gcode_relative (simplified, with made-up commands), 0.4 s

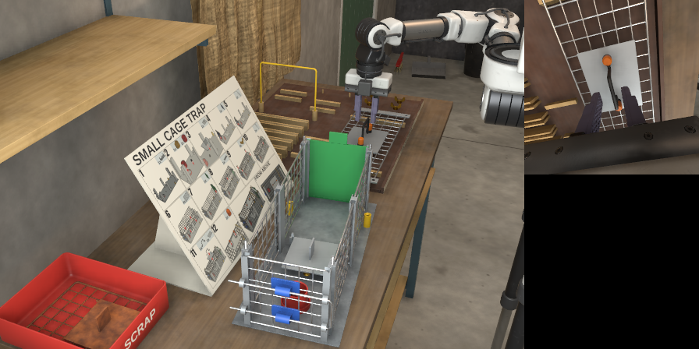R 573 -120 92, 0 0 -100, -100 -1 0, 30. Base. Camera 265 1237 732, 35 -78 -51, -92 -40 -2

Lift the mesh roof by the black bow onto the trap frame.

G91 G1 X-1.8 Y-2.3 Z-15.5 A0.4 B0.1 C-0.5 S29.8
